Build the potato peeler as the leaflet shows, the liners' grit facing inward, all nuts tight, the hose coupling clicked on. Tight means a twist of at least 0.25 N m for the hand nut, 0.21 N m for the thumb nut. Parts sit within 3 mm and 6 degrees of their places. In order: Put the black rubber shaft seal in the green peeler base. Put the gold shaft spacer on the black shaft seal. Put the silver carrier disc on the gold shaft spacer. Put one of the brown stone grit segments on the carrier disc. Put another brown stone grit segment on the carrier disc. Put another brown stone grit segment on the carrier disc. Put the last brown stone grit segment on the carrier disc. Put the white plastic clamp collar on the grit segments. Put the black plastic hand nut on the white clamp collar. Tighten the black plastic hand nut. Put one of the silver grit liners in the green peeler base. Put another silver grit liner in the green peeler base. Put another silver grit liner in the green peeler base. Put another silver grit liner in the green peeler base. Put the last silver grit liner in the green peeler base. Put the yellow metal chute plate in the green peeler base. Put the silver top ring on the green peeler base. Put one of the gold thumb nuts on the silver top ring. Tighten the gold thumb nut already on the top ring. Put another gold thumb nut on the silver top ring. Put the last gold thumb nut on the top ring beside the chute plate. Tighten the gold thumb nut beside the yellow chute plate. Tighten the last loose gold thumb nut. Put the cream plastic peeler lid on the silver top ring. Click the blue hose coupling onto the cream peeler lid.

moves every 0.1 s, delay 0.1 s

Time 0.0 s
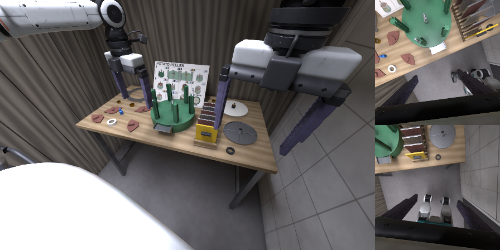C542 R534554301501600501586500448128e590501254 L451569366500600499586500449128e399505311 E531542

hold
B500500502
B500500508
B500500517
B500500526
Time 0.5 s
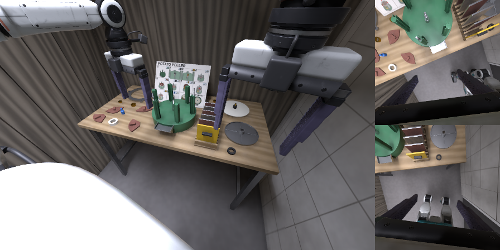C542 R534554301501600501586500448128e590501254 L450568366500600499586500449128e398505311 E531542

R499500500 L499500500 B500500534
B500500542
L499500500 B500500549
B500500556
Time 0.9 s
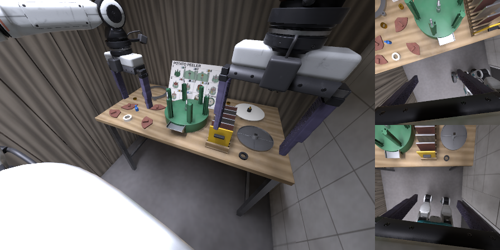C542 R534554301501600501586500448128e590501254 L450568366500600499586500449128e398505310 E531542

L499500500 B500500562
R499500500 B500500567
L499500499 B500500571
B500500575
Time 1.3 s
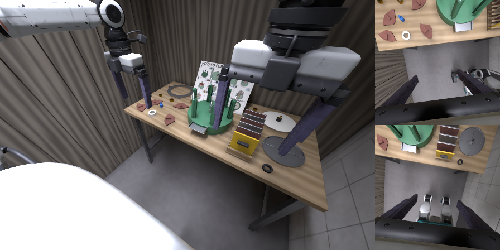C542 R534554301501600501586499448128e590501254 L450568366500600499586500449128e398505310 E531542

B500500578
B500500580
B500500581
B500500581
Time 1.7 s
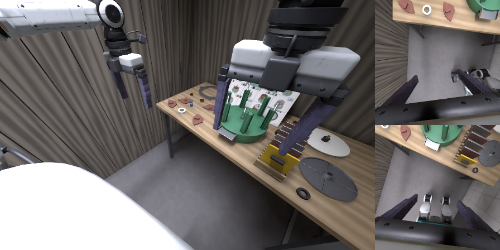C542 R534554301501600501586499448128e590501254 L450569365500600499586500449128e398505310 E531542

B500500580
B500500579
B500500577
B500500573
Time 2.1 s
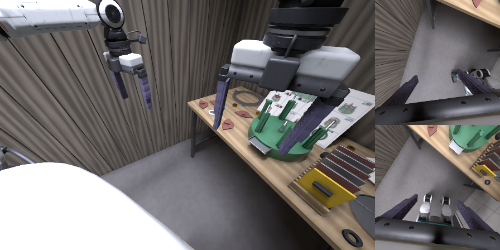C542 R534554301501600501586499448128e590501254 L450569365500600499586499449128e398505310 E531542

B500500568
B500500563
B500500558
B500500552
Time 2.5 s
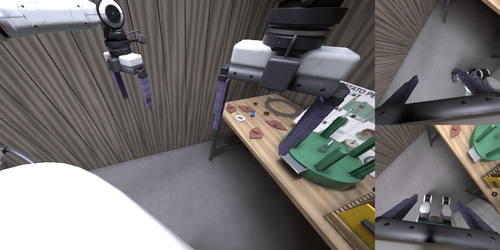C542 R534554301501600501586499448128e590501254 L450569365500600499586499449128e398505310 E531542

L501500500 B500500544
R501500500 B500500536
B500500529
B500500521
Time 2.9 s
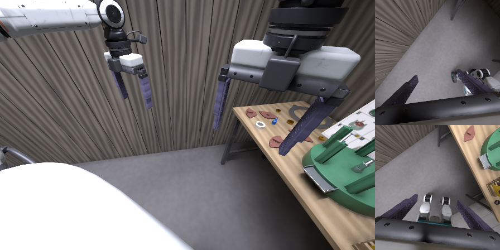C542 R534554301501600501586499448128e590501254 L450569366500600499586500449128e398505310 E531542

L501500501 B500500512
R501500500 B502500504
B509500500
B521500500
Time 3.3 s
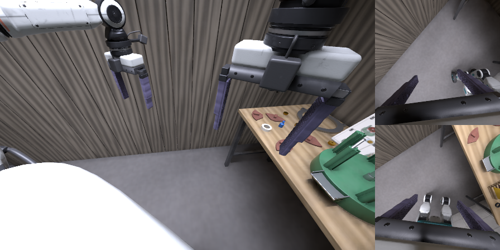C542 R534554302501600501586499448128e590501254 L451568366500600499586500449128e399505311 E531542

B535500500
B546500500
B554500501
B560500501
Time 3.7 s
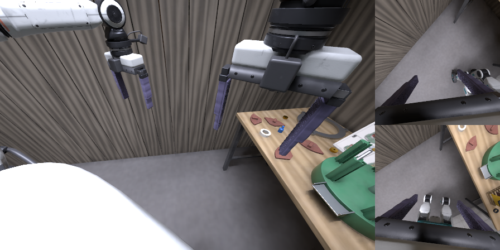C542 R534554301501600501586500448128e589501251 L451568366500600499586500449128e397505308 E531542

B562500501
B560500500
B556500500
B549500500
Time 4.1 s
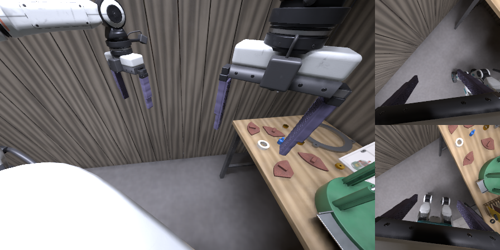C542 R534554301501600501586500448128e590501254 L450569366500600499586500449128e398505310 E531542

B540500501
B528500501
B514500500
B504500497
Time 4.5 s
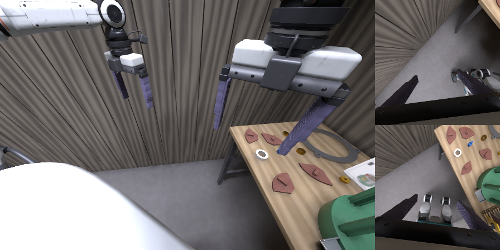C543 R534554301501600500586500448128e590501253 L450569366500600499586500449128e398505310 E531542

B502500491
B506500481
B512500470
L502501501 B516500461
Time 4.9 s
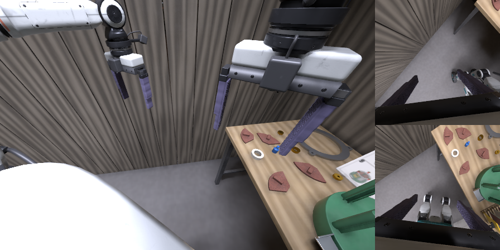C542 R534554301501600501586499448128e590501254 L451569366500600499586500449128e399505311 E531542

R501500500 L502500500 B519499452
R501500499 B521499444
B523499438
L501500501 B526498432
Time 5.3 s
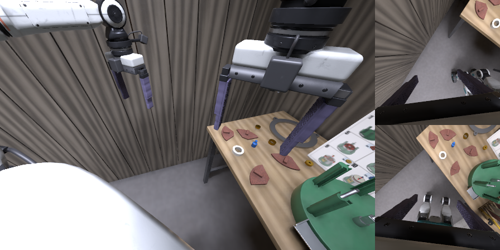C542 R534554301501600501586500448128e591501254 L451569366500600499586500449128e399504311 E531542

L501500501 B528498427
B529498424
R501500500 B529498422
B529498421
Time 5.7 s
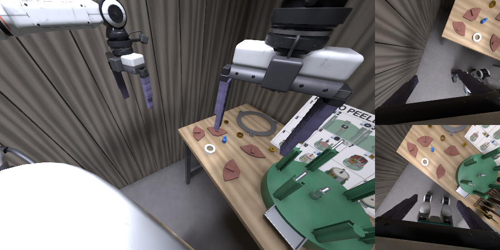C542 R534554301501600501586500448128e591501254 L451569366500600499586500449128e399504311 E531542

B529498422
B528498424
B527498427
B526498431
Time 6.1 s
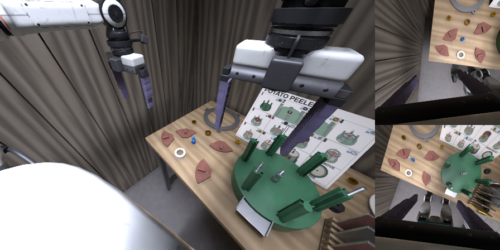C542 R534554301501600501586500448128e591501254 L451569366500600499586500449128e399504311 E531542

B524498437
B521499444
B517499452
L499500499 B514500461
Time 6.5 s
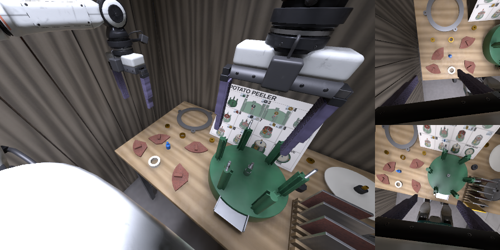C542 R534554301501600501586500448128e591501254 L451569366499600499586500449128e399504311 E531542

L499500499 B511500470
R499500500 B508500479
L498500500 B504500489
R499499500
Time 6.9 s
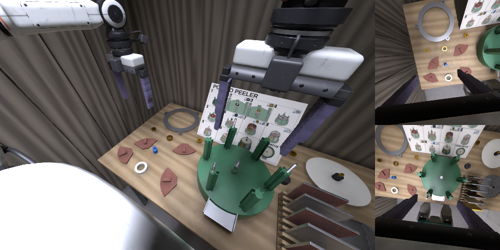C542 R534554301501600501586500448128e590501254 L451569366499600499586500449128e399504311 E531542

R498499500
hold
hold
hold
E490504
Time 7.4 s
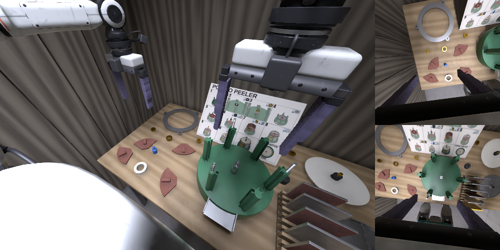C542 R534554301501600501586500448128e590501254 L451569366500600499586500449128e399505311 E531542

E465514
E432528
E405539
E394543
